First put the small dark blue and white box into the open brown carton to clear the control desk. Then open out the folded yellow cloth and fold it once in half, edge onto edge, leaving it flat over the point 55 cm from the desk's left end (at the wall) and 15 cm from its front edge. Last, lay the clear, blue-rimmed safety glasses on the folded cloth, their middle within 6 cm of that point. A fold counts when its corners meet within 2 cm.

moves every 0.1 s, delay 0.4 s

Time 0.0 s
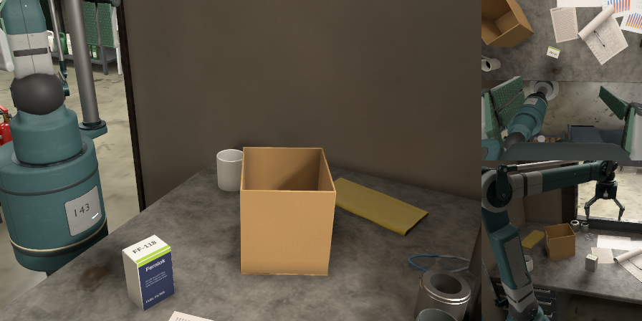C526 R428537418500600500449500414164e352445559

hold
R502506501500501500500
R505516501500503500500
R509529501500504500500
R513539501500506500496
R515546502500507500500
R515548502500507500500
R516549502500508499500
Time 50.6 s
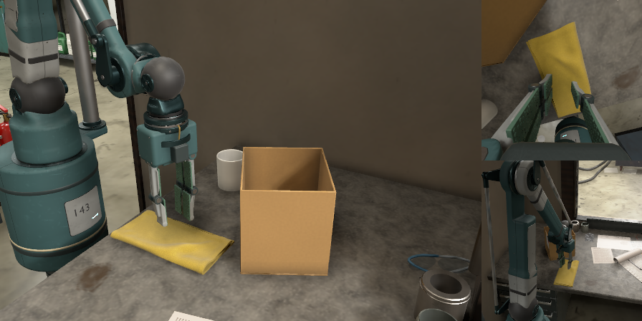C526 R457632465499600500423500436045e376447534

R521452495500499499503
R531458492499495499500
R539466490499491498506
R546476489499489497500
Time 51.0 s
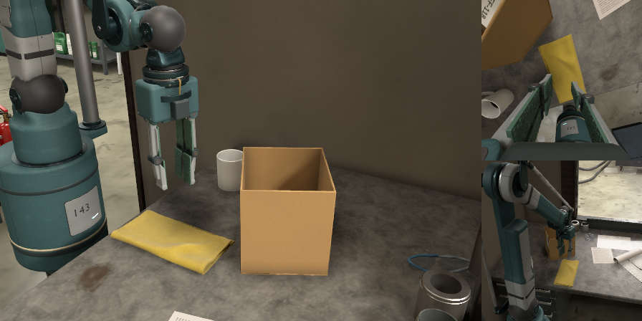C526 R459609465499600500423500436045e360445548

R550484488499488496503
R552492487498488496500
R553497487498489496503
R554498487499489496500
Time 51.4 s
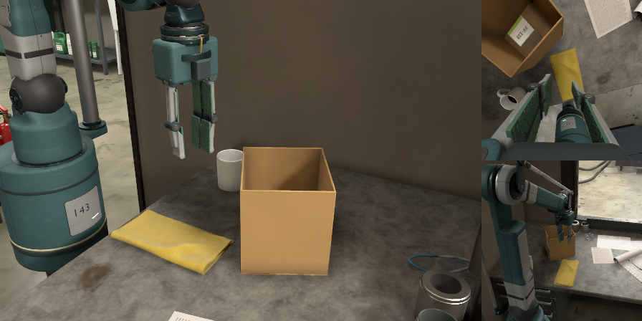C526 R472590461500600499428500431052e359445549

R553499487499489495503
R554500487498489495500
R553499487498489496503
R553499487499489496500
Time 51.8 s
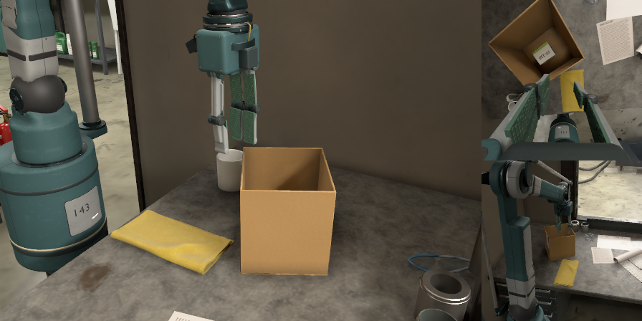C526 R494586456503600498441500419058e372446540

R553499487499489495500
R554500487498489495500
R554500487498489495505
R554503487498489495500
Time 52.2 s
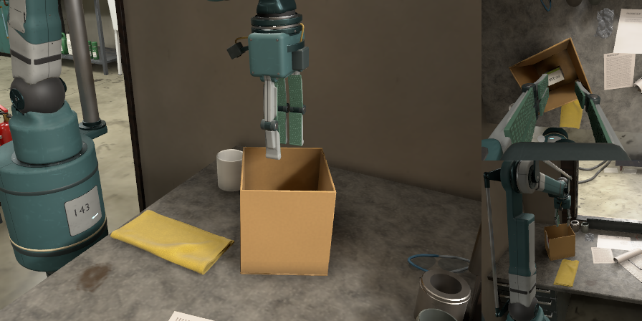C526 R518586450507600498455501411064e388450531

R552508487498489496503
R551514488498489496500
R549519489498490495500
R546525490499494496500
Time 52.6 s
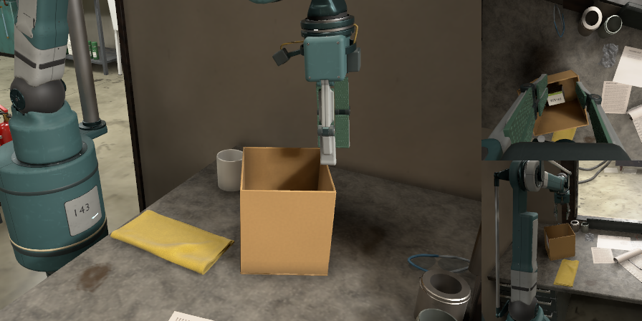C526 R541586444511599498471501404069e403455523

R543531491
R539538492
R534540494
R530542495
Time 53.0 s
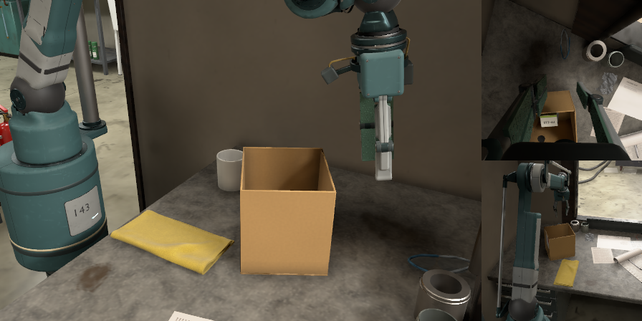C526 R563592439515599498487500401072e420464515

R526539496
R519530497
R513521497
R507510498
